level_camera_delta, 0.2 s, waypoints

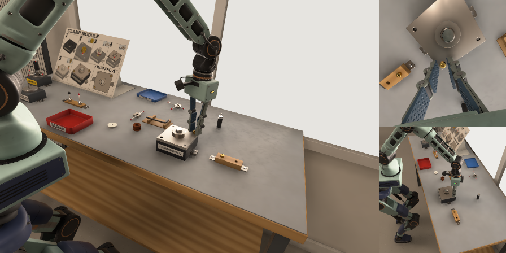R 62 390 684, 0 100 0, -70 0 71, 21. Base. Camera 468, 5 49 87, 99 -11 0

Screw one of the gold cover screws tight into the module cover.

R500500500500441500500 B500500500
